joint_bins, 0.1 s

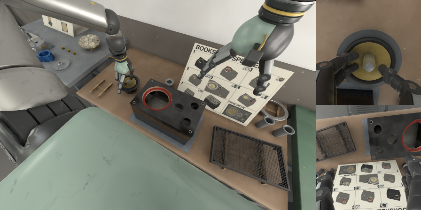R joints 137 15 -97 104 -84 46 90, 411 -14 353, 0 0 -100, 0 100 0, 126, tips 0 -75 145, 23 74 147, 0 74 147, -23 74 147. L joints -30 122 9 116 -56 14 -47, 429 438 88, 0 0 -100, 100 2 0, 36, tips 0 28 145, 23 -26 146, 0 -26 147, -23 -103 129. Torso joints 655. Base. Camera 112 38 586, 45 27 -85, 52 -85 0

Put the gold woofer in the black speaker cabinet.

128 128 128 128 128 128 128 255 128 128 128 128 128 128 128 128 128 128 128 128 127 128 128 128 129 127 128 72 128 128 128 128 128 128 128 128 128 128 128 128 128 128 128 128
